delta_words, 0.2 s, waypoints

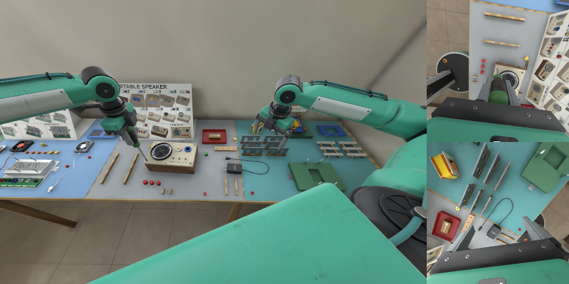R 222 427 397, 0 100 0, 64 0 -77, 110. L -301 387 356, -4 100 0, 6 0 100, 29. Base. Head -20 49. Camera 611, 0 75 66, 100 0 0

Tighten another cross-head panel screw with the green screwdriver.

R right 0 L down 6 away 1 cw 12 close 29 B500500500 E500500
